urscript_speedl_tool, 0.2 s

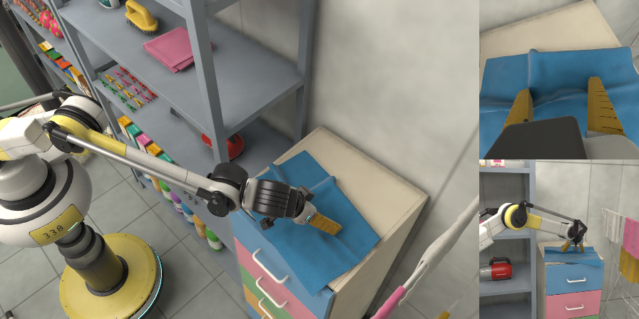R 138 899 538, 48 80 35, 58 0 -81, 111. Camera 1927, -6 78 63, 100 8 0

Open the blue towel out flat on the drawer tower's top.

speedl(in_tool([-0.020, 0.003, -0.018, -0.01, -0.02, 0.00]), a=5)
rq_move(1)
